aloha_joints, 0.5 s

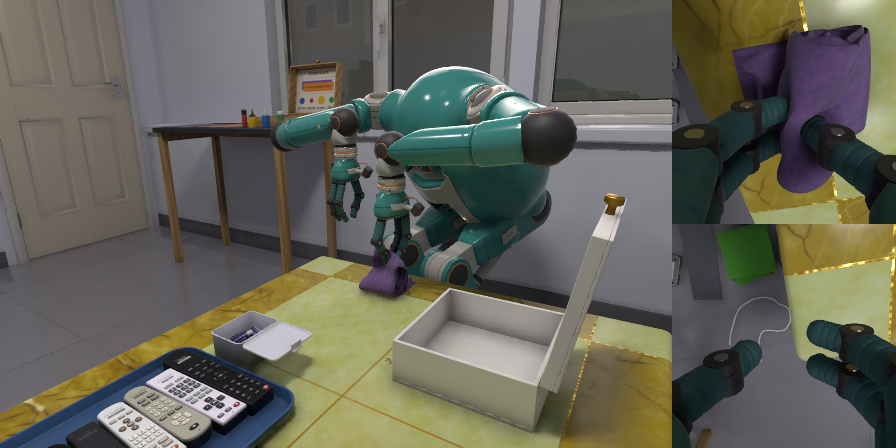R joints 116 38 -67 118 82 -100 84, 416 16 127, -1 0 -100, 94 33 -1, 27, tips 0 -22 145, 12 22 146, -12 21 146. L joints 91 84 -57 135 -99 84 84, 421 219 79, -2 -3 -100, 99 16 -3, 6, tips 0 18 147, 12 -4 148, -12 -6 148. Torso joints 136. Base. Camera 965 977 413, -45 -85 -27, -88 48 -3
[1.596, 1.459, -0.997, 2.357, -1.722, 1.464, 1.465, 0.05, 0.000, 0.018, 0.147, 0.012, -0.004, 0.148, -0.012, -0.006, 0.148, 2.025, 0.664, -1.162, 2.055, 1.434, -1.739, 1.473, 0.21, 0.000, -0.022, 0.145, 0.012, 0.022, 0.146, -0.012, 0.021, 0.146, 0.136, 0.000, 0.000, 0.000]

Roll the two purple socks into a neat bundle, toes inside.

[1.551, 1.432, -1.033, 2.428, -1.839, 1.460, 1.488, 0.00, 0.000, -0.020, 0.124, 0.012, 0.026, 0.129, -0.012, 0.022, 0.130, 2.025, 0.664, -1.162, 2.055, 1.434, -1.739, 1.473, 0.21, 0.000, -0.022, 0.145, 0.012, 0.021, 0.146, -0.012, 0.022, 0.146, 0.136, 0.000, 0.000, 0.000]
